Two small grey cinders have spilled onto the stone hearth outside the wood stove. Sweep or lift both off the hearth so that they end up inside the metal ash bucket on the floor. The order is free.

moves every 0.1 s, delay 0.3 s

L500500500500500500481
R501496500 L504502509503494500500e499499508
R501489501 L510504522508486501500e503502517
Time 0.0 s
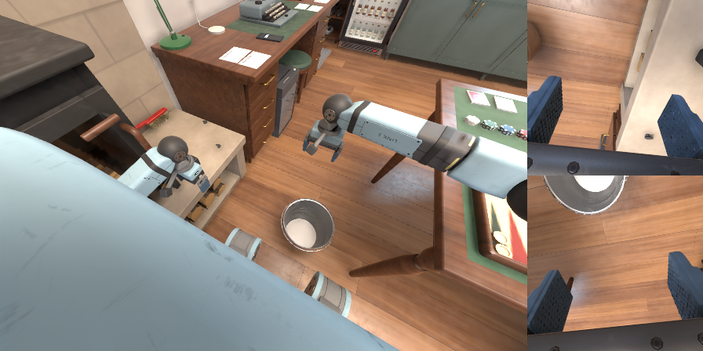C557 R551627353500600500412500547094e618567279 L437645332500600500412500547094e372623260

R502484502 L514506534511479501500e517512519
R502481502 L515507542511475500500
R503479501 L514506547509473499500
R503478502 L512505551507472498500
R502478502 L509505552505472497500
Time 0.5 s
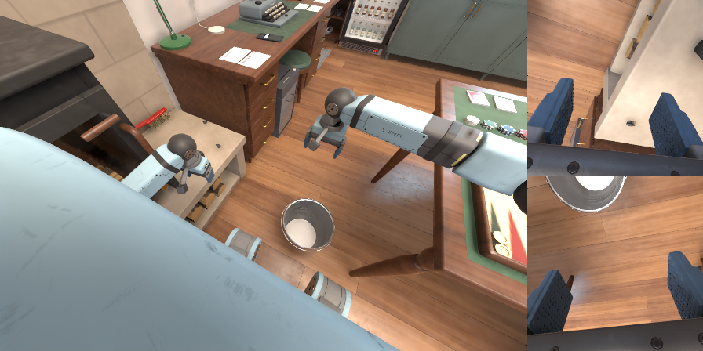C557 R552622353500600500412500547094e619565280 L442648343497599512403495524075e375625265

R502479502 L507504553502472498500
R503478502 L505503553500473498500
R503478502 L503502553499474498500
R502478501 L500502553499474498500
R502479502 L498502553499474497500
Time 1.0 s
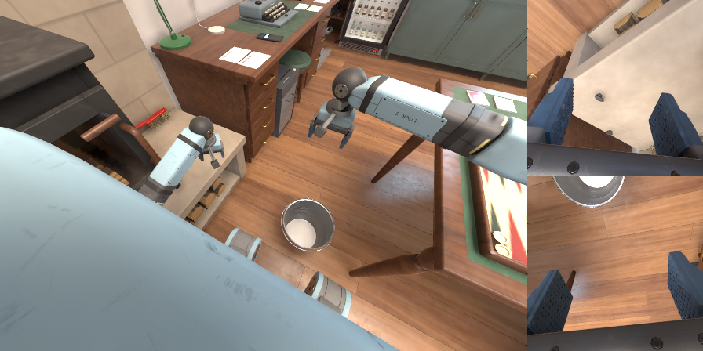C557 R553610354500600500412500547094e620559280 L447650371492598517404497472075e398636280

R502479502 L495502553499475497500
R503478502 L493502552498475497500
R502478502 L491501551498476497500
R502480502 L490500549498477497500
R502481501 L489500542499480497500
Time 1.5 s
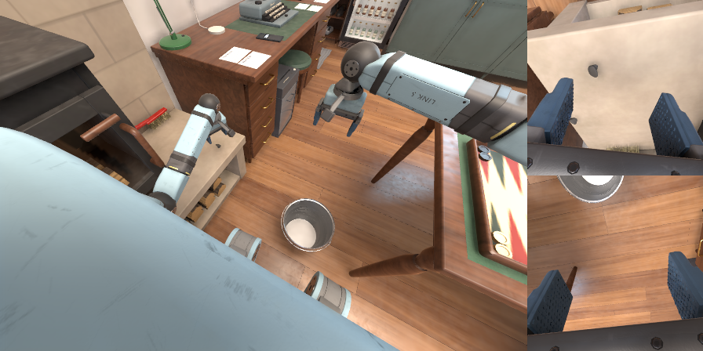C557 R554598355500600500412500547094e621553281 L446652400490599510429500430075e418635302

R502484501 L490500532499484497500
R501489501 L493500520499490498500
R501495501
hold
hold
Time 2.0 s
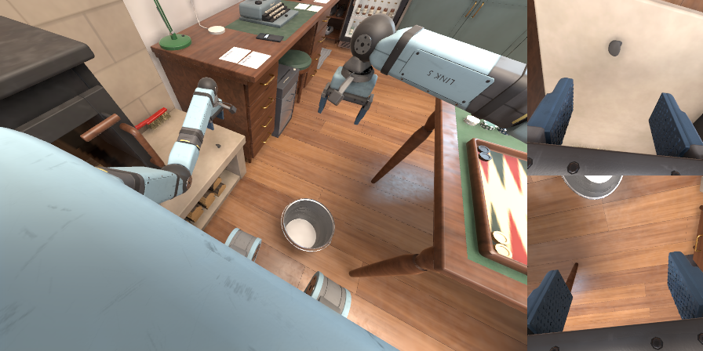C557 R556588356500600500412500547094e622547281 L441652422494600502459500409075e430625322

L500501500
R500503500 L500503500
R500508500e500509500 L500507500e497507500
R500514500e500517500 L500514500e497515500
R500521500e500521500 L500521500e499520500
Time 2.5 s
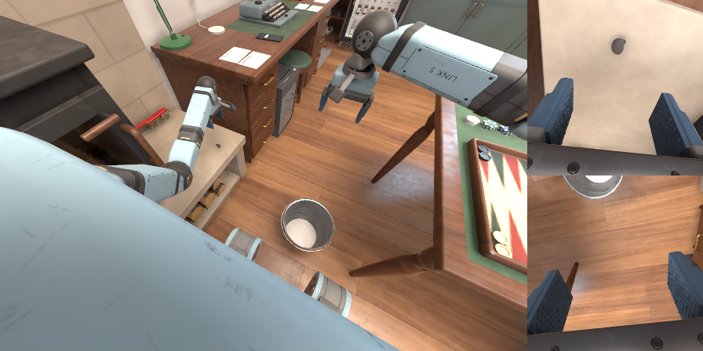C557 R556587356500600500412500547094e622547281 L440652423494600503460500408075e430624324

R500525500e500522500 L500526500e500521499
R500525500e500522500 L500525500e500521499
R500522500e500521500 L500521500e500521500
R500519500e500520500 L500519500e500521500
R500520500e500521500 L500521500e500521500
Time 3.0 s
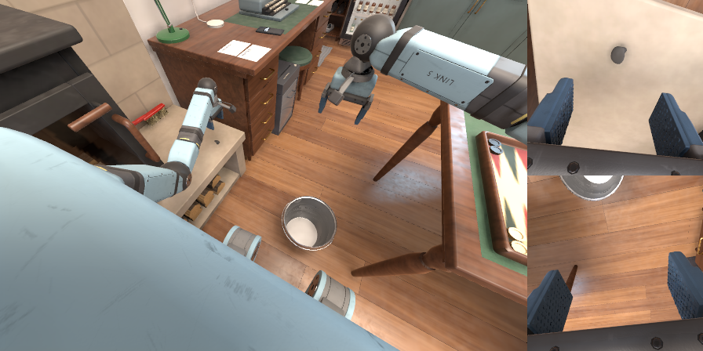C557 R556589356500600500412500547094e622547281 L440654423494600502460500408075e430623324

R500521500e500521500 L500521500e500521500
R500521500e500521500 L500520500e500521500
R500521500e500521500 L500520500e500521500
R500520500e500521500 L500520500e500521500
R500519500e500520500 L500520500e500521500
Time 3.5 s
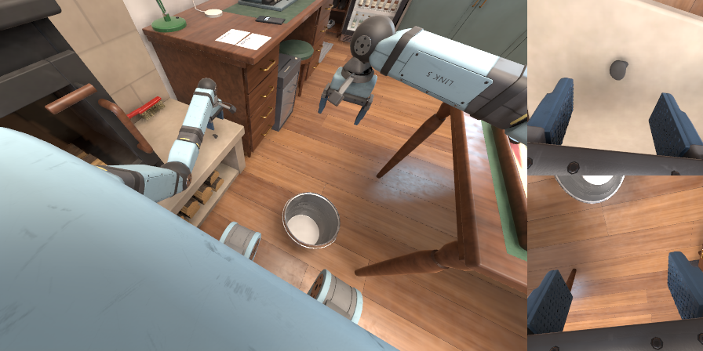C557 R556589356500600500412500547094e622547281 L440654423494600503460500408075e430623324

R500515500e500518500 L500516500e500520501
R500509500e500512500 L500509500e500514501
hold
hold
hold
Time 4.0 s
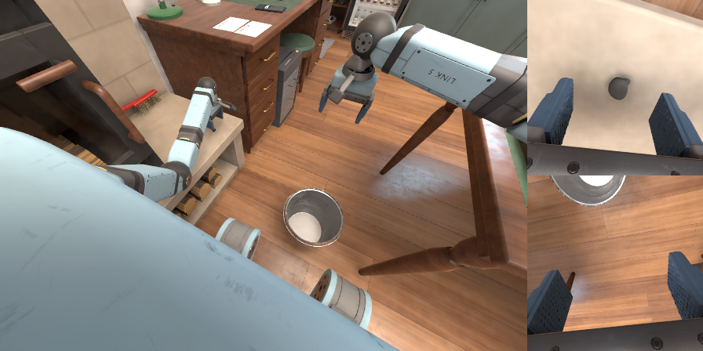C557 R556587356500600500412500547094e622547281 L440653423494600503460500408075e430623324

hold
hold
L495510500
L490520501
L489524500500499500500
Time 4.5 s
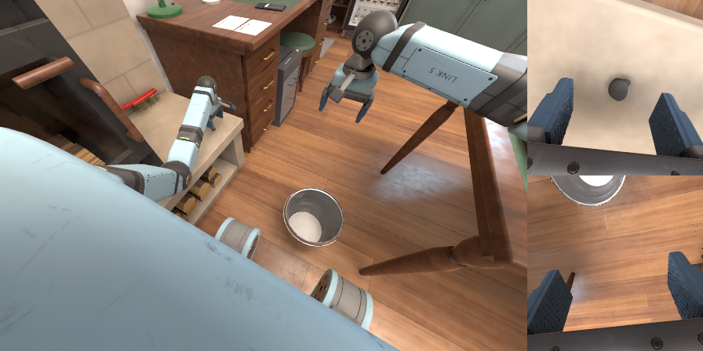C557 R556587356500600500412500547094e622547281 L440652423494600503460500408075e430624324

L490521500501499500483
L492517500
L493514500
L496508500
hold
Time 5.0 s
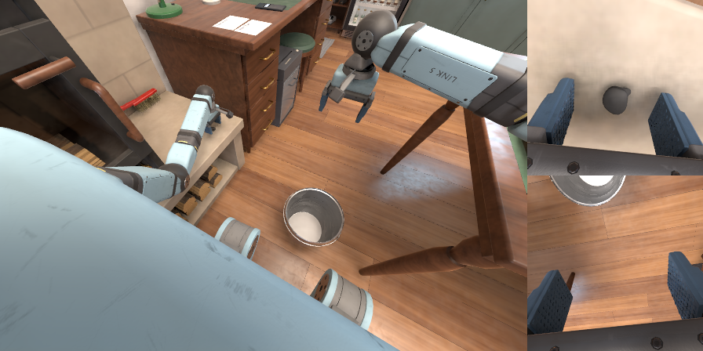C557 R556587356500600500412500547094e622547281 L436662423494600503461500408063e428625323

L500500500500500501500
L500500500500500501460
L500500500500500500460
L500500500500500500460
L500500500500500500460
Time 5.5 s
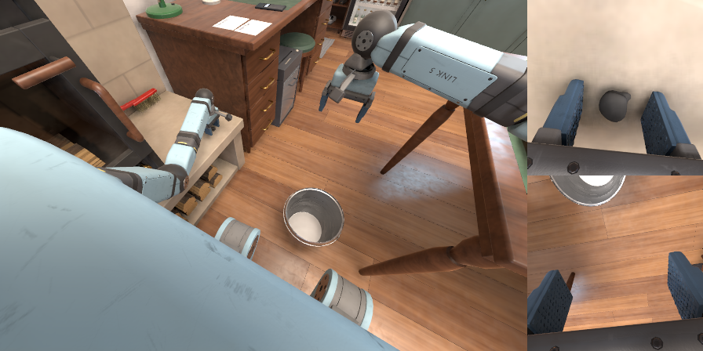C557 R556587356500600500412500547094e622547281 L434665423493600503461500408058e427625322

L500500500500500500490
L500500500500500500490
L501499500500500500490
L502494499
L504487498
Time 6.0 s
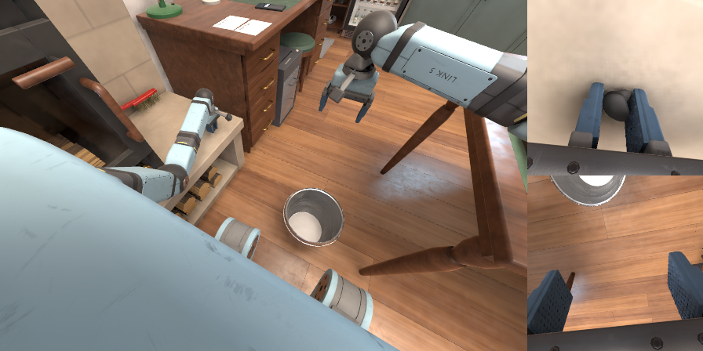C557 R556587356500600500412500547094e622547281 L434665423493600503461500408024e427625322

L507480497
L509478496
L506486498
L502496499
L500500500
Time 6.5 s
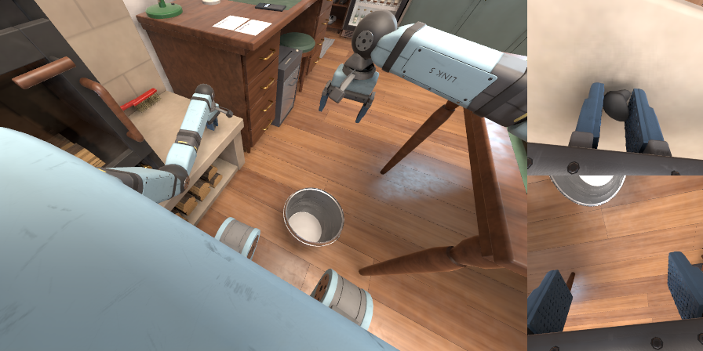C557 R556587356500600500412500547094e622547281 L437658422493600503461500408024e428625322

hold
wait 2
L500500500e490498501
Le476494503
L500500500e468491505
Le467489506
